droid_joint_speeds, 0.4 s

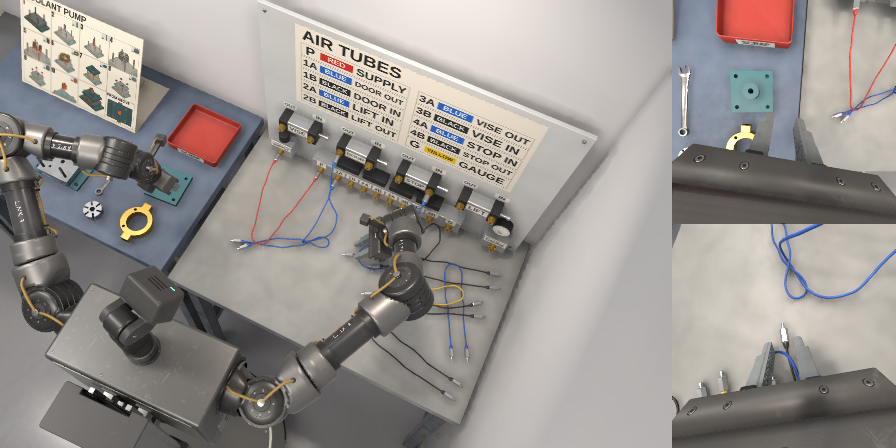R joints 105 33 -134 70 -42 54 -151, 592 -279 46, -20 51 -84, 93 36 0, 28. L joints 128 40 -110 127 -71 6 -15, 495 239 201, 34 -7 -94, -20 -98 0, 28. Torso joints 655. Base. Camera -132 -440 1692, 42 14 -90, 40 -92 5

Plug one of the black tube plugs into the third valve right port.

[-0.13, -0.04, 0.05, 0.03, 0.07, -0.12, 0.04, 0.75, 0.00, 0.00, 0.00, 0.00, 0.00, 0.00, 0.01, 0.75, 0.000, 0.000, 0.000, 0.000]
